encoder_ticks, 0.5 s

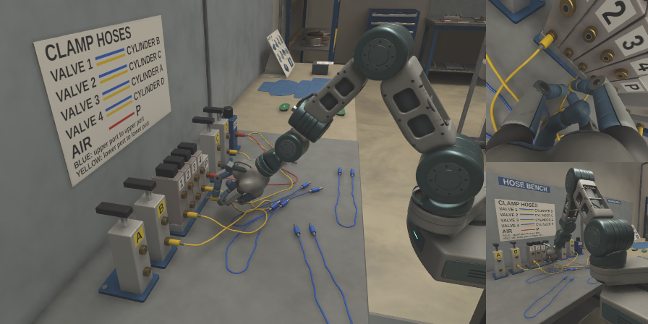R joints -53 69 30 121 -10 -14 77, 664 40 57, 70 -4 -72, -5 -100 1, 3, tips 0 -10 157, 23 0 159, 0 12 159, 23 0 99. Torso joints 576. Base. Camera 407 831 606, 22 -86 -46, -97 -24 -1
1450,2833,2388,3427,1938,1886,2928,3,0,-10,157,23,0,159,0,12,159,23,0,99,576,0,0,2048

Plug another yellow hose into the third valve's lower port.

1453,2803,2394,3386,1976,1935,2981,0,0,-4,154,21,0,158,0,-1,152,23,0,99,576,0,0,2048
